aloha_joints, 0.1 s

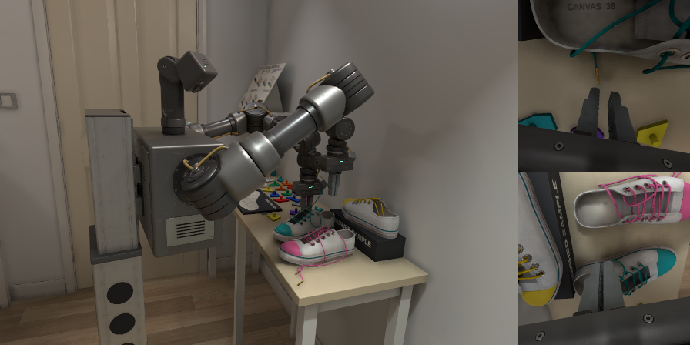R joints 127 9 -118 91 -69 37 78, 538 -105 191, 0 0 -100, -100 -2 0, 2. L joints 107 6 -115 81 -70 20 66, 574 81 49, 0 0 -100, -99 16 0, 12. Torso joints 608. Base. Camera -154 -898 507, 45 86 -25, 89 -46 4
[1.872, 0.103, -2.000, 1.414, -1.221, 0.355, 1.144, 0.11, 2.221, 0.165, -2.053, 1.585, -1.202, 0.638, 1.365, 0.02, 0.608, 0.000, 0.000, 0.000]

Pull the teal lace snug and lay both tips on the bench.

[1.872, 0.103, -2.000, 1.414, -1.221, 0.355, 1.144, 0.11, 2.221, 0.165, -2.053, 1.585, -1.202, 0.638, 1.365, 0.00, 0.608, 0.000, 0.000, 0.000]
